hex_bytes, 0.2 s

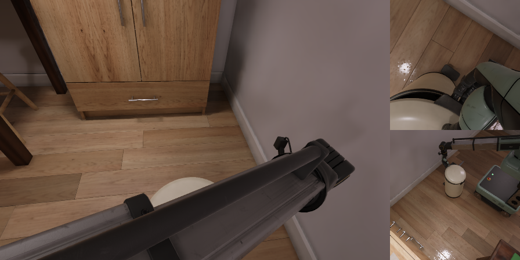R 149 482 214, -78 63 -4, 63 78 4, 35, tips 15 22 124, 21 72 125, 4 72 125, -12 73 121. Camera 900, 5 70 71, 100 -7 0

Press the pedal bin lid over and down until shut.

7F984382A82D7FE802A20800800800800800800800800800800800800
